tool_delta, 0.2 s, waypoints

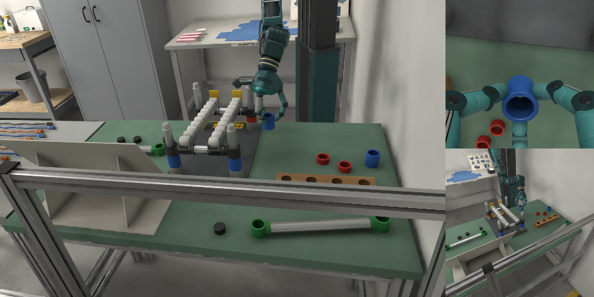R 87 527 976, 0 100 -1, 61 1 79, 33, tips 0 -24 152, 22 12 152, -23 13 152. Base. Camera 664, -6 54 84, 99 11 0

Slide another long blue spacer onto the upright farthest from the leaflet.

R566536419499501516486t500513495i484491492m516490493 B500500500
